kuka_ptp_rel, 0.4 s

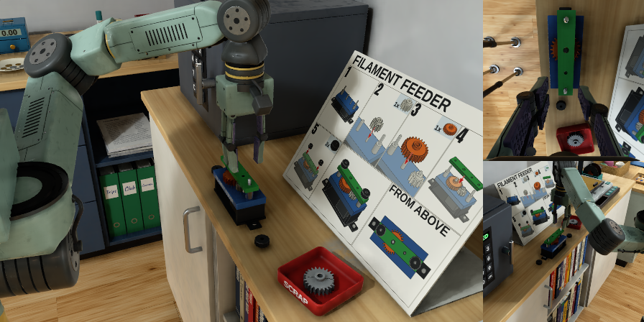R joints -84 112 62 112 58 105 48, 579 133 992, 0 0 -100, 100 6 0, 40. Torso joints 556. Base. Camera 340 -564 1405, 27 82 -50, 95 -32 0

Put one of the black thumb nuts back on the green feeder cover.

PTP_REL {A1 4.57, A2 1.24, A3 -0.60, A4 1.88, A5 -1.79, A6 -1.25, A7 -6.77}
